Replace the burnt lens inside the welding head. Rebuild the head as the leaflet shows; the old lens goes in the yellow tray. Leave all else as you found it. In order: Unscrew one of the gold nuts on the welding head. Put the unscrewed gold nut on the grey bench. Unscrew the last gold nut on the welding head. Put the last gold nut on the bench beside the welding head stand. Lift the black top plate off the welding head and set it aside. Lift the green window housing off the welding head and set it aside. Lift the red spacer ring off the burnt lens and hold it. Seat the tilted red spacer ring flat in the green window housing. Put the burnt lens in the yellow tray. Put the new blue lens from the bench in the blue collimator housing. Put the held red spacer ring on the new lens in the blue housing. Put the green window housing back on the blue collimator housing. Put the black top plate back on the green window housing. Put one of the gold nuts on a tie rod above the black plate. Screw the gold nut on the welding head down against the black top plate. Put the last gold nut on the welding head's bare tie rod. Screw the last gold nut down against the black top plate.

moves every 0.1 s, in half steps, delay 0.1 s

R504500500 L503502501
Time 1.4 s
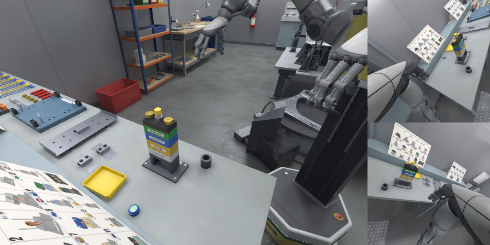C535 R530552466500600500409500460104t509490633i525612635m507613635r489613631e609469537 L583547349503600501590497543103t509510633i525388635m506387635r489387631e658524290

R503500501
R500498506501502502500 L504500498
R499494513499504503500 L504500498
R497490523499506503500e508500510
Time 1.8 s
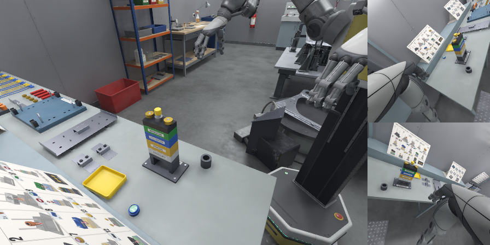C535 R530552467500600499408499461104t509490633i525612635m507613635r489613631e610470539 L583547349503600501590497543103t509510633i525388635m506387635r489387631e658524290

R494488533499508503500e513500510
R493486542500512504500e516504517
R491486547498514505500e518508523
R491486551497514503500e518512527
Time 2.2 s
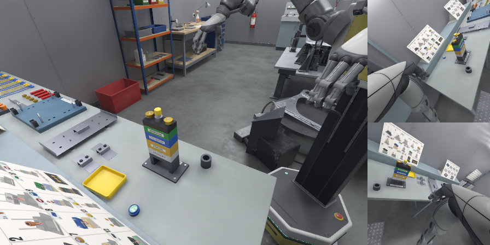C535 R528549476497600498405496469104t509490633i525612635m507613635r489613631e614472544 L583547349503600501590497543103t509510633i525388635m506387635r489387631e658524290

R491488556497516503500e519516529
R492492555497518503500e517522532
R494496554494516502500e514528533
R495502550494516502500e510534535
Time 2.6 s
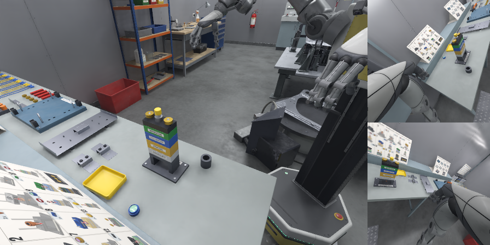C535 R525547487494600494402493481104t509490633i525612635m507613635r489613631e618478553 L583547349503600501590497543103t509510633i525388635m506387635r489387631e658524290

R496508543494516500500e503542533
R499516533495514498500e496550532
R498522522495512498500e488556529
R498528510494510496500e478562526
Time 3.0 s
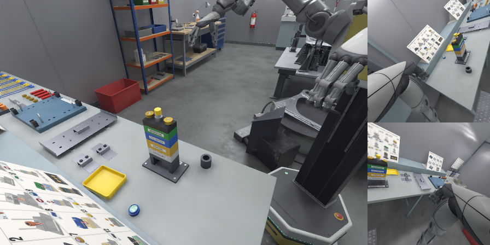C535 R524550495494599489401493492104t509490633i525612635m507613635r489613631e619487559 L583547349503600501590497543103t509510633i525388635m506387635r489387631e658524290

R496530495496506495500e469564519
R497532482496504495500e463562511
R497530473498502494500e458558504
R497526462500500494500e453550496
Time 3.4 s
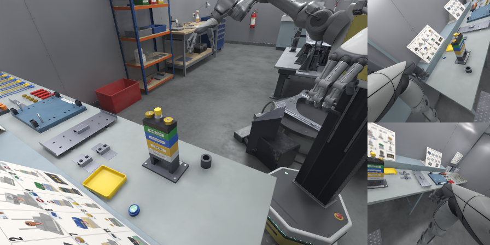C535 R522556491498599486400497495104t509490633i525612635m507613635r489613631e613498562 L583547349503600501590497543103t509510633i525388635m506387635r489387631e658524290

R499526455500498496500e450542488
R498518447503494497500e449532480
R500516448505494496500e449524476
R501508445506494500500e453516474
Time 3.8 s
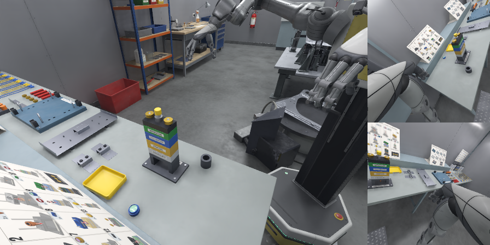C535 R521561481502599488400501492104t509490633i525612635m507613635r489613631e602505559 L583547349503600501590497543103t509510633i525388635m506387635r489387631e658524291

R502506447507494501500e453510470
R504502451507494501500e456504466
R503500455507494501500e461500469
R503498460507494501500e465496469
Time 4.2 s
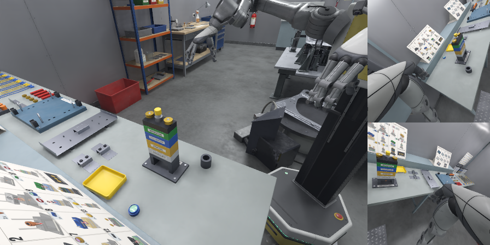C535 R521561471502600493401501488104t509490633i525612635m507613635r489613631e594506553 L583547349503600501590497543103t509510633i525388635m506387635r489387631e658524291

R503496466507496501500e471492471
R504494472507496501500e475494476
R504494479505496502500e481494480
R503496486503498503500e488492486
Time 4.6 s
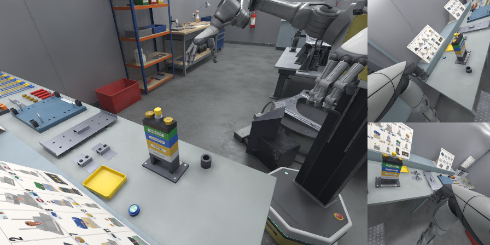C535 R521560465501600499401501485104t509490633i525612635m507613635r489613631e589504548 L583547349503600501590497543103t509510633i525388635m506387635r489387631e658524291

R503498492
hold
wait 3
R504500498
R506500498
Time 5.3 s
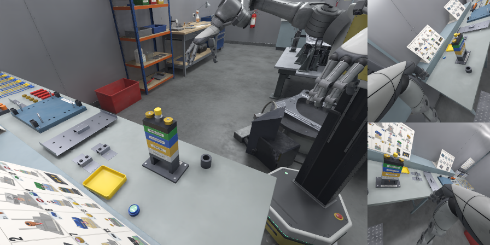C535 R521560464500600499401500485104t509490633i525612635m507613635r489613631e589504547 L583547349503600501590497543103t509510633i525388635m506387635r489387631e658524291

hold
R504500500
hold
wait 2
B501496503
